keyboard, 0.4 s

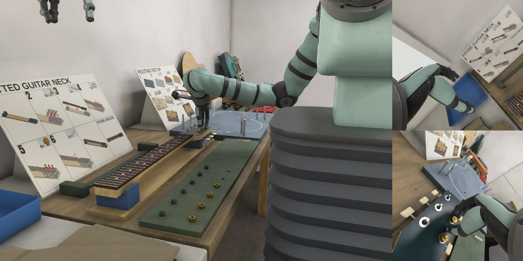R 22 270 1156, 0 100 0, 32 0 95, 25, tips 13 18 105, 20 57 105, 5 56 105. L -228 -60 630, 0 100 0, 94 0 -34, 70, tips 12 2 105, 18 -80 105, 3 -81 105. Base. Camera 329, 0 24 97, 100 0 0

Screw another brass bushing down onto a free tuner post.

R> f1 q31 x3 L> d1
